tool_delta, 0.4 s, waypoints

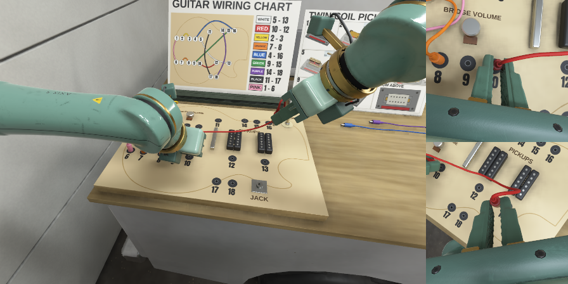R 131 235 322, -34 82 46, 80 0 60, 10. L -61 350 351, 14 82 56, 97 0 -23, 11. Base. Head 0 43. Camera 407, 0 68 73, 100 0 0

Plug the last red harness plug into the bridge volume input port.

R500500500500500500490 L497499505500500500489
